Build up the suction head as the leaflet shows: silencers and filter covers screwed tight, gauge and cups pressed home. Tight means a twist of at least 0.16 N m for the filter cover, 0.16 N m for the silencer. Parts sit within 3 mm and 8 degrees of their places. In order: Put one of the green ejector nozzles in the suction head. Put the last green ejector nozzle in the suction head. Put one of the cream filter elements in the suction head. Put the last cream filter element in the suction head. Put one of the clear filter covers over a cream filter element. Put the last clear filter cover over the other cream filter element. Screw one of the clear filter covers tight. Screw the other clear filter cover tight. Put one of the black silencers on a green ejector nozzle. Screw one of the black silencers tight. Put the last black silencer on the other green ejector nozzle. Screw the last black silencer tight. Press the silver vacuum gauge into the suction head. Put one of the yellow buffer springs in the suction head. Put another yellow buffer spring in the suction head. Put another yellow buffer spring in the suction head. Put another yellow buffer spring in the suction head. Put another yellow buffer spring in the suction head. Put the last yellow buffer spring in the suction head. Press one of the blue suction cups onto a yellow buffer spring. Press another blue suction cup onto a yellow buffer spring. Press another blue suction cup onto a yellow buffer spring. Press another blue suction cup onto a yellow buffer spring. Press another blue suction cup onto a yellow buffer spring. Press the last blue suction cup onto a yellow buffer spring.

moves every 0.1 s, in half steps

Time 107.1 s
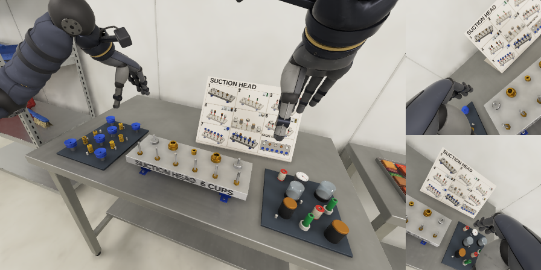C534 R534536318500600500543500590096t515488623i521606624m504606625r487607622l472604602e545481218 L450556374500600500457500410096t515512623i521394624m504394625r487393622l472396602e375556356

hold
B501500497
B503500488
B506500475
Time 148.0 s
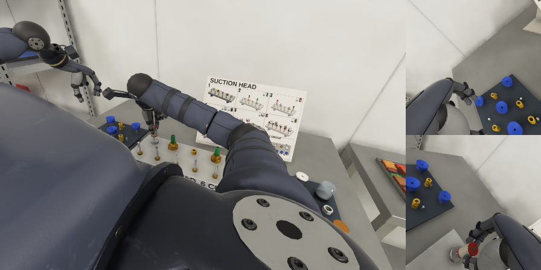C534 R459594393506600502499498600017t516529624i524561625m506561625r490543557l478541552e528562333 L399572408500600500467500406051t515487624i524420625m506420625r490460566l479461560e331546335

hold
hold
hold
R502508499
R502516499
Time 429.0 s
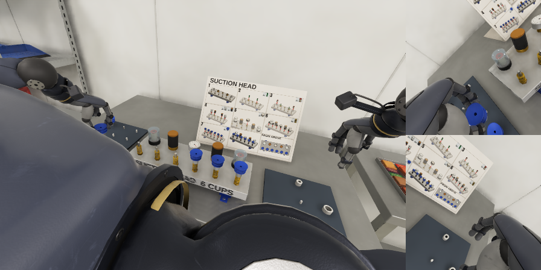C534 R593572340500600500533500594052t515513624i524580626m506580626r490540566l479539560e588536237 L421588380500600500451500413029t515477624i524433626m506433625r490457556l478458551e329538332

L604480477e569496604
L606482476e586494603
L608482476e600492600
L606484472e607488591
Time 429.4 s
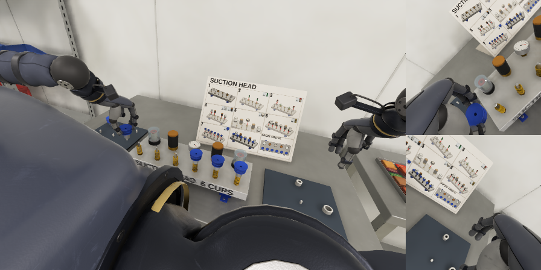C534 R593572340500600500533500594052t515513624i524580626m506580626r490540566l479539560e588536237 L441584375500600500451500413029t515477624i524433626m506433625r490457556l478458551e347537355

L606486470e614488581
L603490469e619492569
L603494469e625494556
L602494471e626494543
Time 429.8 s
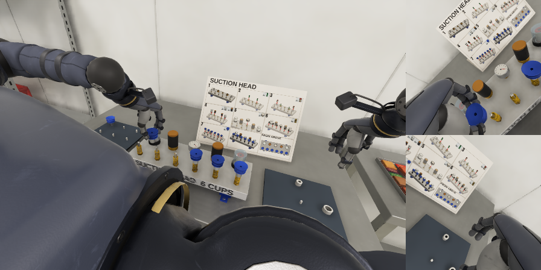C534 R593572340500600500533500594052t515513624i524580626m506580626r490540566l479539560e589536237 L466582368500600500451500413029t515477624i524433626m506433625r490457556l478458551e373535370

L599500474e617494531
L589508475
L560518483
L527522493
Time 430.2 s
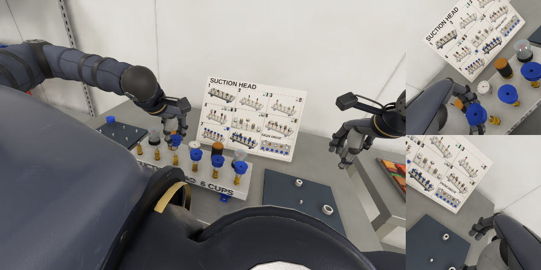C534 R593572340500600500533500594052t515513624i524580626m506580626r490540566l479539560e588536237 L482584364500600500451500413029t515477624i524433626m506433625r490457556l478458551e395535375

L506520500
L500512500
L498508501
L500506500
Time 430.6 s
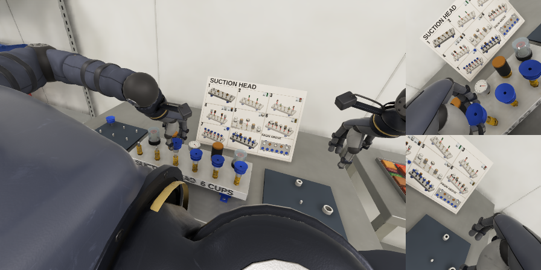C534 R593572340500600500533500594052t515513624i524580626m506580626r490540566l479539560e588536237 L483587364500600500451500413029t515477624i524433626m506433625r490457556l478458551e396537375

hold
hold
hold
L496500501495498497500
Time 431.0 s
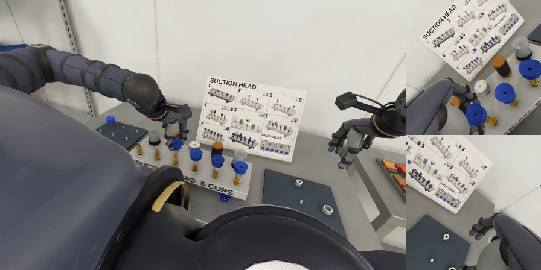C534 R593572340500600500533500594052t515513624i524580626m506580626r490540566l479539560e588536237 L483587364500600500451500413029t515477624i524433626m506433625r490457556l478458551e396538375

L497502503492498496500
L497504503495500497500
L499504503
L500504500
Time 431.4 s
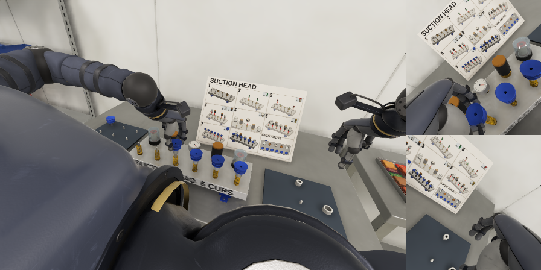C534 R593572340500600500533500594052t515513624i524580626m506580626r490540566l479539560e588536237 L483588364502600496451498413029t515477624i524433626m506433625r490457556l478458551e394539375

L501506497
L501508497
L500508500
hold
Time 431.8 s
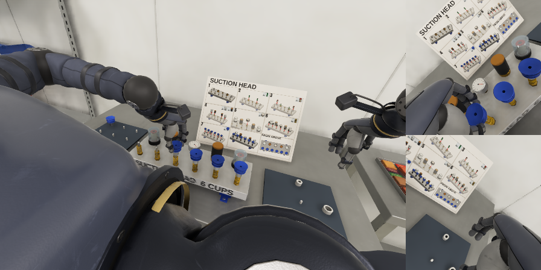C534 R593572340500600500533500594052t515513624i524580626m506580626r490540566l479539560e588536237 L483590364502600496451498413029t515477624i524433626m506433625r490457556l478458551e394540375

L500502500
hold
hold
L500504500
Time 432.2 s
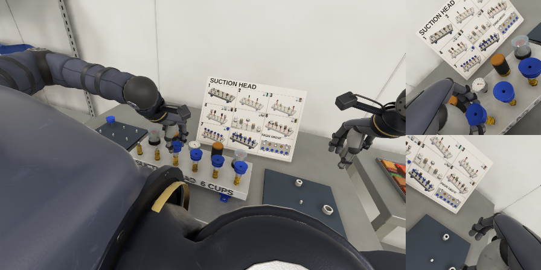C534 R593572340500600500533500594052t515513624i524580626m506580626r490540566l479539560e588536237 L483590364502600496451498413029t515477624i524433626m506433625r490457556l478458551e394540375

L499510498
L499514498
L500514500
L498512501
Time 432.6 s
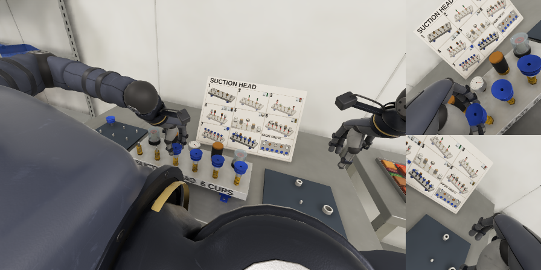C534 R593572340500600500533500594052t515513624i524580626m506580626r490540566l479539560e588536237 L483592364502600497451498413029t515477624i524433626m506433625r490457556l478458551e394541375

L498514501
hold
hold
L498504501t503479495i498513496m500506498
L500498500
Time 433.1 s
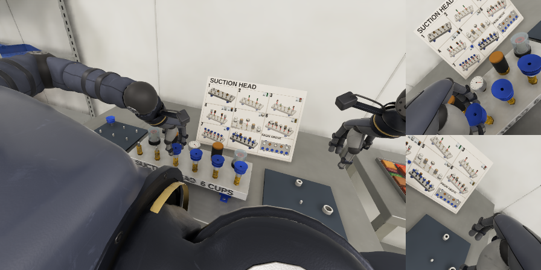C534 R593572340500600500533500594052t515513624i524580626m506580626r490540566l479539560e588536237 L483593364502600497451498413029t515477624i524434625m506433624r490457556l478458551e394542374

L500496500
L499496498
L499496498
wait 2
Lt502489498i499507498m500503499
L498496501t500500499i500501500m500501500
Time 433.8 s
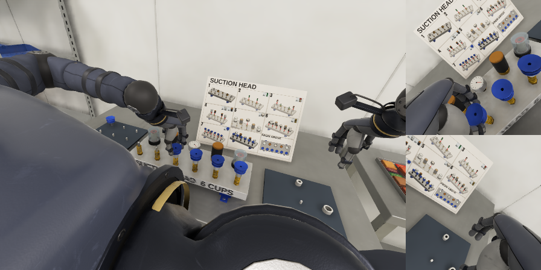C534 R593572340500600500533500594052t515513624i524580626m506580626r490540566l479539560e588536237 L483592364502600496451498413030t516477624i525433626m506432625r490457556l478458551e394542375

Lt500501500i500499500m500499500
L500498500t500502500i500497500m500497500
Lt500503500i500496500m500496500
R498500501 Lt500507500i500491500m500492500r500501502l500501502
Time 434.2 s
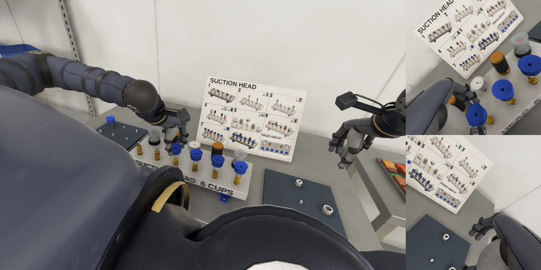C534 R593572340500600500533500594052t515513624i524580626m506580626r490540566l479539560e588536237 L483592364502600497451498413037t516481624i525429626m506429625r490457556l478458551e394541374

Li499491500m500492500r500503503l500501504
Lt500503500r500501505l500501503
R499500498 Lr500501503l501501505
hold
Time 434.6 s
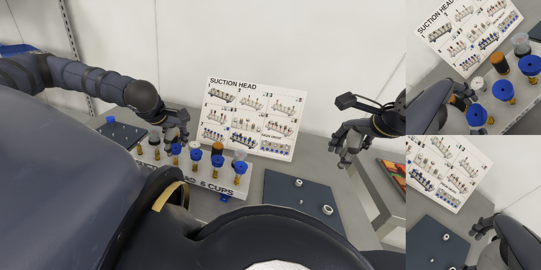C534 R593572340500600500533500594052t515513624i524580626m506580626r490540566l479539560e588536237 L483592364502600496451498413049t515485624i524421626m506422625r490459561l478460555e394541374

Lr500501505l501501504
Ll500500502
L500492500r500500504e503486501
Re500500500 L500476500
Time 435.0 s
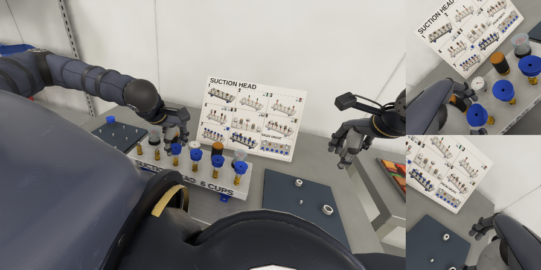C534 R592572340500600500533500594052t515513624i524580626m506580626r490540566l479539560e588537237 L483591364502600497451498413049t515485624i524421626m506422625r490460566l478461559e394540375

R502498499 L490464503500502500500
L473464507500504500500
L444478510501508502500
L415488517501516502500
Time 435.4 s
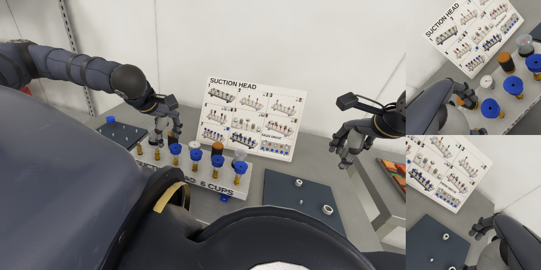C534 R593572340500600500533500594052t515513624i524580626m506580626r490540566l479539560e588536237 L475584366501600497447498415049t515485624i524421626m506422625r490460566l478460559e387536374

L399504518500522500500
L395514519502522499500
L395518519502522499500
L395522521500522500500
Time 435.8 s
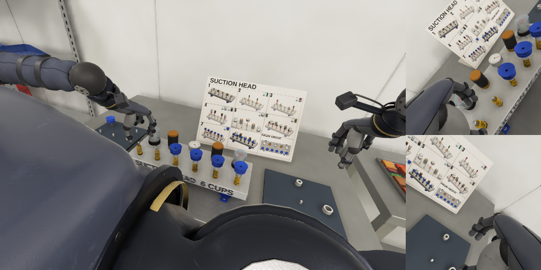C534 R593572340500600500533500594052t515513624i524580626m506580626r490540566l479539560e588536237 L452588370501600498433499425049t515485624i524421626m506422625r490460566l478460559e357538362

L398526523501522502500
L400530522503522501500
L401532519502522499500
L401536519502522499500
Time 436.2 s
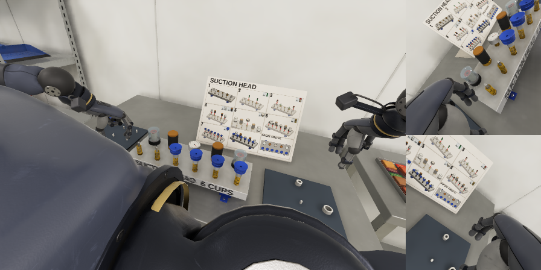C534 R593572340500600500533500594052t515513624i524580626m506580626r490540566l479539560e588536237 L430594375500600499422500437049t515485624i524421626m506422625r490460566l478460559e335540341

R498500501 L403542519502522499500
L411548518503522501500
R500500500 L437548514501516502500
L469542508500508500500
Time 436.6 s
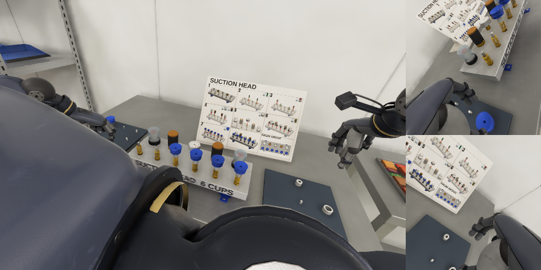C534 R592572340500600500533500594052t515513624i524580626m506580626r490540566l479539560e588536237 L414604378500600500414500448049t515485624i524421626m506422625r490460566l478460559e326540326

L489528504
L498512501
hold
L500500500
R500500500
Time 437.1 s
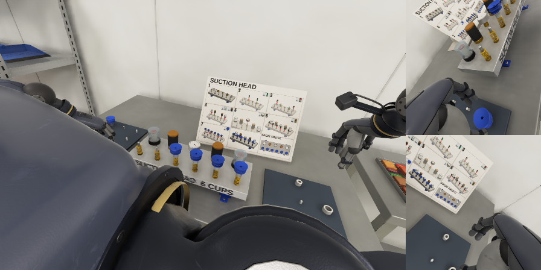C534 R593572340500600500533500594052t515513624i524580626m506580626r490540566l479539560e588536237 L413607379500600500414500449049t515485624i524421626m506422625r490460566l478460559e326540326

L500508500
L498522501
L498532501
L497536499
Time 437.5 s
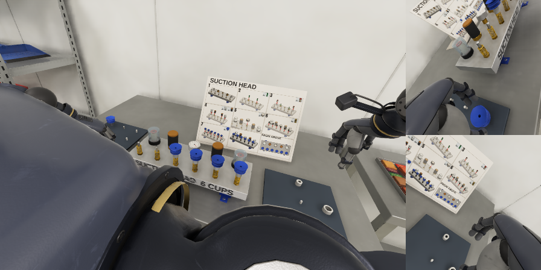C534 R593572340500600500533500594052t515513624i524580626m506580626r490540566l479539560e588536237 L413611379500600500414500449049t515485624i524421626m506422625r490460566l478460559e326541327

L499528498
L499512498
hold
hold
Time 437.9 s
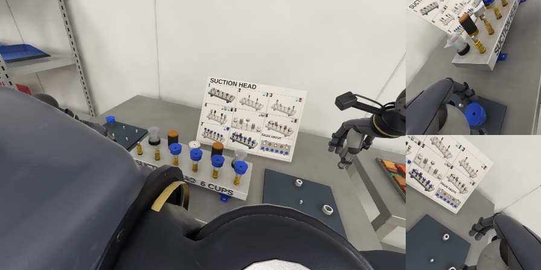C534 R593572340500600500533500594052t515513624i524580626m506580626r490540566l479539560e588536237 L413614378500600500414500449049t515485624i524421626m506422625r490460566l478460559e327541327

Lt500495500i500505500m500504501
hold
Lt500495500i500506500m500505500
Lt499496500i500506500m500506500
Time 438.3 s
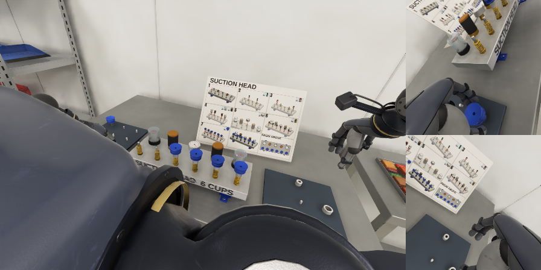C534 R593572340500600500533500594052t515513624i524580626m506580626r490540566l479539560e588536237 L413614378500600500414500449040t516481624i524426626m506426626r490460566l478460559e327541327

Lt499496500i500506500m500506500
Lt500496500i500506500m500505500
Lt500496500i500506500
Lt500499499i500502499m500502499
